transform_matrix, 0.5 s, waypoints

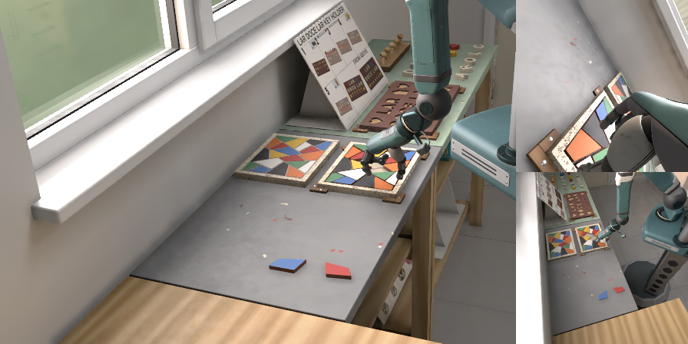R 393 202 54, 22 -15 -96, 65 76 3, 39, tips 15 9 124, 15 84 125, 6 43 74. Base. Camera -1030 974 866, 85 -28 -44, -34 -94 -8
matrix: -0.730 0.648 0.217 0.393 0.631 0.761 -0.147 0.202 -0.261 0.029 -0.965 0.054; gripper: 0.039; thumb: 0.015 0.009 0.124; index: 0.015 0.084 0.125; middle: 0.006 0.043 0.074
base: 0.000 0.000 0.000

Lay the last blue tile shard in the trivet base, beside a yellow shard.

matrix: -0.731 0.647 0.217 0.392 0.631 0.762 -0.147 0.201 -0.260 0.029 -0.965 0.070; thumb: 0.015 0.010 0.124; middle: 0.006 0.043 0.075
